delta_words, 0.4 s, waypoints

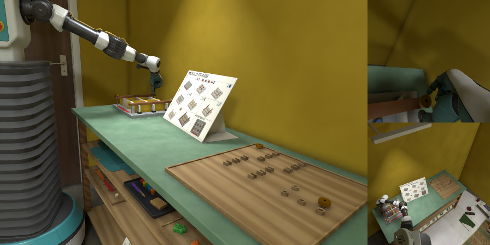R -193 251 1634, 0 100 0, 4 0 100, 21, tips 15 22 124, 16 72 125, 6 44 74, -10 40 66, -21 39 59. Base. Camera 1126, 1 27 96, 100 -5 0

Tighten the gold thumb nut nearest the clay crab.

R left 2 away 1 ccw 11 tipleft 1 open 1t500500500i500500501m500500500r500500500l500500500 B500500500
